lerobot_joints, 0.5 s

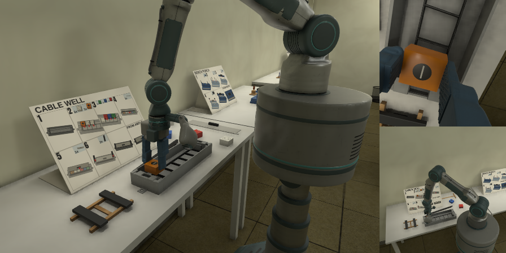R joints -58 55 110 -1 15 -45, 293 417 70, 0 0 -100, -97 -24 0, 49. Torso joints 296. Base. Camera -299 871 469, 67 -66 -34, -70 -71 0
{"j1.pos": -57.8, "j2.pos": 55.2, "j3.pos": 109.9, "j4.pos": -0.8, "j5.pos": 14.9, "j6.pos": -45.2, "grip.pos": 54, "t1.pos": 295.8, "forward.pos": 0.0, "left.pos": 0.0, "turn_left.pos": 0.0}

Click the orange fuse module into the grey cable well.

{"j1.pos": -58.0, "j2.pos": 57.6, "j3.pos": 108.7, "j4.pos": -0.4, "j5.pos": 13.5, "j6.pos": -45.5, "grip.pos": 40, "t1.pos": 295.8, "forward.pos": 0.1, "left.pos": -0.1, "turn_left.pos": 0.0}
